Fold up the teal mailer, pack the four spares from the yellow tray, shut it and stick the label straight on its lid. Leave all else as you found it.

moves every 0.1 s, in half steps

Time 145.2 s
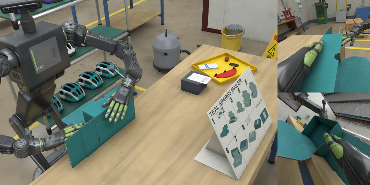C532 R411718492562574527568433528030t556604574i526644597m505653602r482647595l460623585e295680484 L454698521448585488507518598030t556396574i527356597m504347602r483355597l460377585e467668624

R493498495
hold
hold
hold
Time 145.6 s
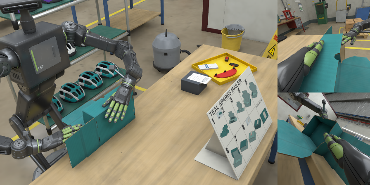C532 R410718491561574527569433528030t556604574i526644597m505653602r482647595l460623585e295680483 L454698521448585488507518598030t556396574i527356597m504347602r483355597l460377585e467668624

Rr500499501 Lt497499501
Rt507495503i500497504m500499502
Rt522473517i498487514m500490510r501496504l501499501
Rt518443535i496475521m500476517r502485514l503495506 Lt498500501
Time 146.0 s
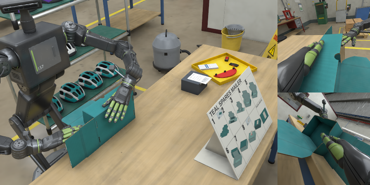C532 R410718491561574527569433528036t570592582i525636605m505648608r483645598l461622586e295680483 L454698521448585488507518598030t556396574i527356597m504347602r483355597l460377585e467668624

Rt489417546i495467523m499464519r504471522l506491510
Rt443408534m499464513r504469520l509485514 Lt498500502
Rt447437518i498485508m500476507r503482510l508489510 Lt497500502
Rt461465501r502486505
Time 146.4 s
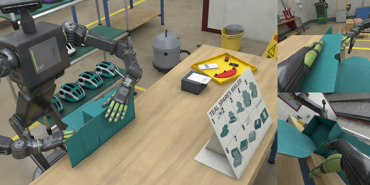C532 R410718491561574527569433528096t526497626i521606624m504608625r487614619l470608600e295680483 L454698521448585488507518598030t556396575i527356597m504347602r483355597l460377585e467668624

Rt484486497l503495504 Lt496499501
Rm500499500r500494502 Lt498500501
Rt496497499
Re499510508
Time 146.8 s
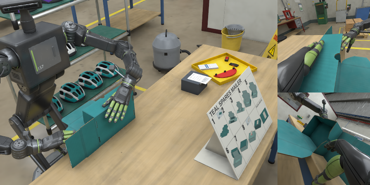C532 R410718491561574527569433528096t515488623i521606624m504606625r487607622l472604602e295680483 L454698521448585488507518598030t556396574i527356597m504347602r483355597l460377585e467668624

Re499526521 Lt497500501
Re500536530
Re503542535
Re507544541 Lt496499501
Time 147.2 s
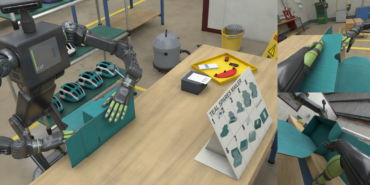C532 R410718491561574527569433528096t515488623i521606624m504606625r487607622l472604602e295687489 L454698521448585488507518598030t556396574i527356597m504347602r483355597l460377585e467667624

Re510546544 Lt498500501
Re514548545
Re519550547 Lt496499502
Re526548552 Lt498500501
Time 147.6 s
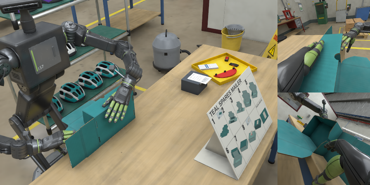C532 R410718491561574527569433528096t515488623i521606624m504606625r487607622l472604602e298698500 L454698521448585488507518598030t556396574i527356597m504347602r483355597l460377585e467667624

R500494500502502501500t500513501i500487501m500491500r500492500l500494503e527542550 Lt496499502
R499480496514510503500t500516501i500483501m500488500r500488500l500491505e517528536 L499512502
R499468491526518505500t500515501i500485501m500488500r500488500e500510517 L499514502
R500466489530520506500t500511500m500488500r500488500l500495503 L499514502
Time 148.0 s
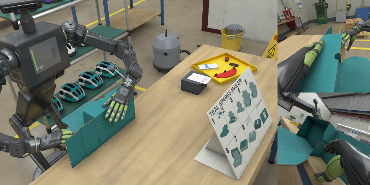C532 R410714490562572531572432512073t515503624i521589625m504594625r487595622l472596607e301704508 L454698521448585488507518598030t556396574i527356597m504347602r483355597l460377585e467667624

R500468489528520506500i500494500m500489500r500489500l501491503 Lt497500501
R501466490528520504500t500507500i500495500m500499500l501491502 Lt498500501
R501464490530520504500t500501500i500499500m500499500r500499500l500495501 Lt497500502
R500466489530520506500t500507500i500496500m500498500r500499500l499500499 Lt496500502
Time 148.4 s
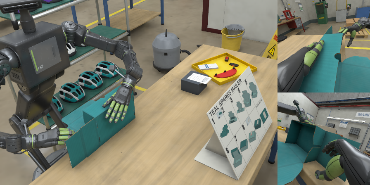C532 R410707488564568537575435489062t515510624i521585625m504589625r487586622l474584611e298702507 L455698521449585488507518598030t556396574i527356597m504347602r483355597l460377585e467667623

R499466491528520506500t500499500i500499500m500499500r500499500l499504499
R499466491528520504500t500505500i500496500m500499500l499503499
R499466491528520504500t500497500i500501500m500498500
R499468491530520506500l500499500 Lt495499502
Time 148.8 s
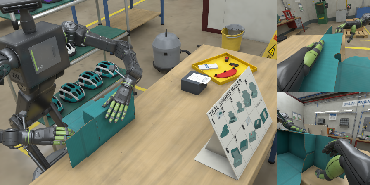C532 R409699485568561541574444461058t515512624i521583625m504586625r487585622l473584611e294699506 L454698521449585488506518598030t556396574i527356597m504347602r483355597l460377585e467667624

R499470491530520506500l499503499
R500468489530520506500
R499466491530520506500l499505498
R496466492530520506500 Lt496500502
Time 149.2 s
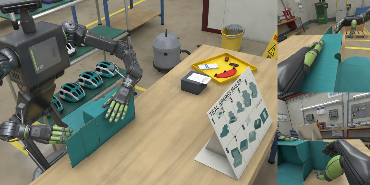C532 R409692483571555544568459440060t515510624i521584625m504585625r487585622l473583611e290695502 L454698521448585488507518598030t556396574i527356597m504347602r483355597l460377585e467667624

R496466492528522506500 Lt497500502
R500468489528522506500 Lt496500502
R501470490530520504500
R500470489530520504500
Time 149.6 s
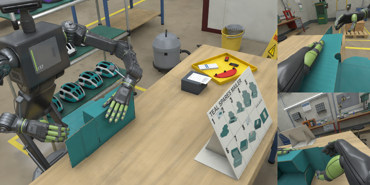C532 R409685480576548543558477422060t515510624i521584625m504585625r487585622l473583611e292696503 L454698521448585488506518598030t556396574i527356597m504347602r483355597l460377585e467667624

R497468490530520506500 Lt495499502
R497468490530520506500
R501468490527516507500
R511468481516506510500 Lt496500502
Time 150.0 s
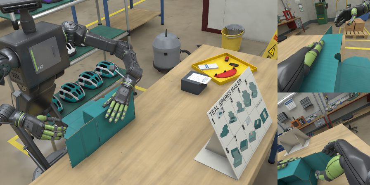C532 R408679478580544542549495413060t515510624i521584625m504585625r487585622l473583611e297699503 L454698521448585488507518598030t556396575i527356597m504347602r483355597l460377585e467667624

R523466472504496514500
R538466465495484520500
R548468455488476521500 Lt495499502
R561478441487474519500
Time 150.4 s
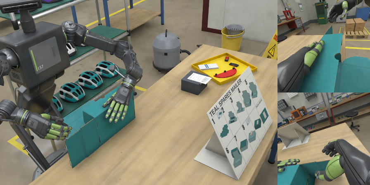C532 R417672469566556549559501420060t515510624i521584625m504585625r487585622l473583611e306688484 L454698521449585488506518598030t556396575i527356597m504347602r483355597l460377585e467667624

R571492432486474514500
R573504426487472512500 Lt496500502
R565520436488476511500 Lt494499502
R545552463492488506500 Lt495499502
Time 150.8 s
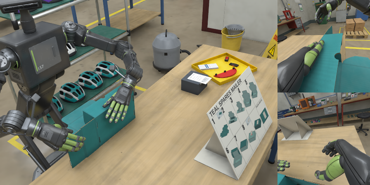C532 R431675454551566555573501432060t515510624i521584625m504585625r487585622l473583611e326679473 L455698521448585488507518598030t556396574i527356597m504347602r483355597l460377585e467667624

R524582487
R507598498 Lt496500502
R499588502 Lt495500502
R497550501500500500500 Lt496500502
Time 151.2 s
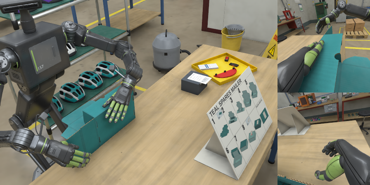C532 R433694453551566555574500432060t515510624i521584625m504585625r487585622l473583611e327686478 L454698521448585488507518598030t556396574i527356597m504347602r483355597l460377585e467667624

R501514503 Lt495500502
hold
Lt494499502
hold
R499498502
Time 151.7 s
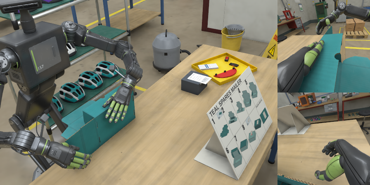C532 R433695453551566555574500432060t515510624i521584625m504585625r487585622l473583611e327686478 L454698521449585488507518598030t556396574i527356597m504347602r483355597l460377585e467667624

R481502512501506498500
R458508530504514495500
R440508543506518494500
R436504548506520494500e413520541
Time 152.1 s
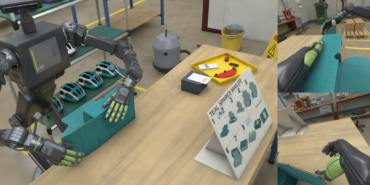C532 R423696459559563551566500424060t515510624i521584625m504585625r487585622l473583611e315689482 L454698521448585488507518598030t555396574i527356597m504347602r483355597l460377585e467667624

R443506552508522490500
R452510557509522486500
R458512564512522485500
R463514568512522485500
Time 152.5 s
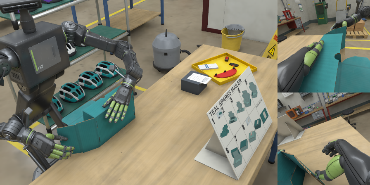C532 R413698472573553544551500414059t515511624i521584625m504585625r487585622l473583611e299696496 L454698521448585488507518598030t555396574i527356597m504347602r483355597l460377585e467667624

R472514568510522482500t499498500
R479514571511522481500
R488514574509520480500t499497500
R499514576510518478500
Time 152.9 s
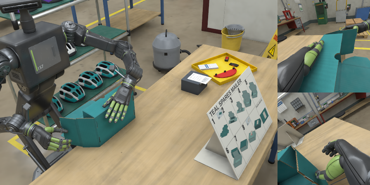C532 R409701487586538534536500407059t515510624i521584625m504585625r487585622l473583611e294706523 L454698521448585488507518598030t555396574i527356597m504347602r483355597l460377585e467667623

R510512574508516477500t500497500
R520508571507514481500t500497500
R527510567505512485500e525510596
R534510565505510485500e528502588 Lt495499502
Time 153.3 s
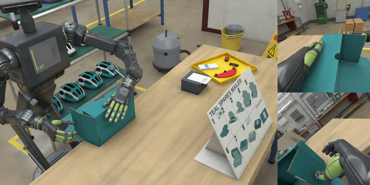C532 R412703500593525526527501404060t515509624i521584625m504585625r487585622l473583611e298710549 L454698521448585488507518598030t555396574i527356597m504347602r483355597l460377585e467667623

R526506547503506491500e525500566
R512502519501504496500e512500527
R503502503e501500503 Lt496500502
Re501500498 Lt496500502
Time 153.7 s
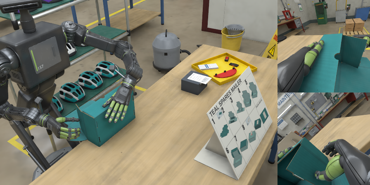C532 R416703506595520523523501403061t515509624i521584625m504585625r487585622l473583611e301710557 L454698521448585488507518598029t555396574i527356597m504347602r483355597l460377585e467667623

hold
Lt495500502
hold
Re493500485
Re482498466 Lt494499502
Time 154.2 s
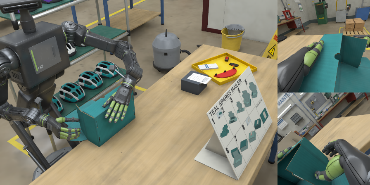C532 R416703506595520523524501403061t515509624i521584625m504585625r487585622l473583611e300710556 L454698521448585488507518598030t555396574i527356597m504347602r483355597l460377585e467667623

Re479496458
Rt500499499e479496457
Rt500500499e480496455 Lt495500502
Re482494455
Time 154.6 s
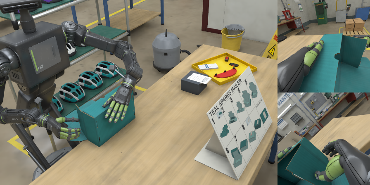C532 R416704506595520523524501403061t515508624i521584625m504585625r487585622l473583611e295709546 L454698521448585488507518598030t555396574i527356597m504347602r483355597l460377585e467667623

Re484492454
Re484492454 Lt496500502
Rt500500501e487492453 Lt497500502
Re488490449
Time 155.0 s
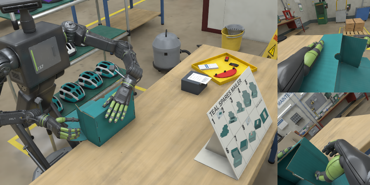C532 R416704506595520523524501403061t515509624i521584625m504585625r487585622l473583611e292707536 L454698521448585488507518598030t555396574i527356597m504347602r483355597l460377585e467667623

Re491488448 Lt497500502
Re492486446 Lt496500502
Rt500501500e494482440 Lt494499502
Re497480437
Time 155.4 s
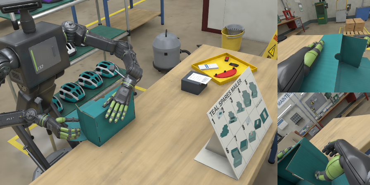C532 R416703506595520523524501403061t515509624i521584625m504585625r487585622l473583611e290704523 L454698521448585488507518598030t556396574i527356597m504347602r483355597l460377585e467667623

Re500478434
Re504474429
Re509470427
R504498501e513468428
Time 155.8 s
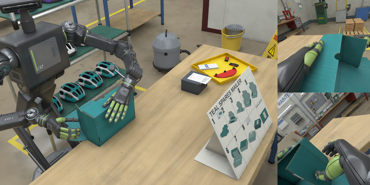C532 R416703506595520523524501403060t515509624i521584625m504585625r487585622l473583611e290698508 L454698521448585488507518598030t555396574i527356597m504347602r483355597l460377585e467667623

Re516466429 Lt495500502
Re520464431
R503500503e526468439
R519498517500506500500e537506479 Lt496500502
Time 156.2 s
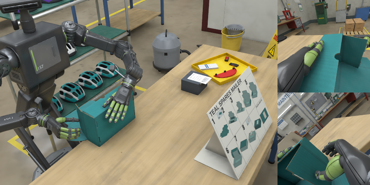C532 R416703506595520523523501403060t515509624i521584625m504585625r487585622l473583611e295691493 L454698521448585488507518598030t555396574i527356597m504347602r483355597l460377585e467667623

R537498532500512500500e553550525 Lt497500502
R540498531500522500500 Lt498500502
R532498522500530500500t501498501
R526498516499534502500 Lt495500502
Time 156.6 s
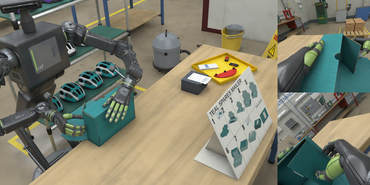C532 R422703510597519511511501401058t514511624i521584625m504585625r487585622l473583611e306703502 L454698521448585488507518598030t556396574i527356597m504347602r483355597l460377585e467667623

R524500511499536502500t501498500
R523500508500536500500t501498500e561546573
R522500504502536501500t501498500r500498500
R524498498502536501500t501503500i500496500m500498500r500494500l499498498 Lt495499502
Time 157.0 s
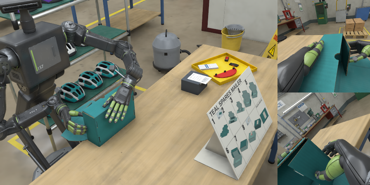C532 R426703510596520482481501402062t515509625i521585625m504585625r487585622l473583611e318713518 L454698521448585488507518598030t555396574i527356597m504347602r483355597l460377585e467667623

R527496488500534500500t501506500i500495500
R534496476500528500500
R537500460502524501500t501507500i500495500m500498500r500497500l500499499
R529502447502520501500t501507500m500498500r500499500l500498500e549498500 Lt497501502
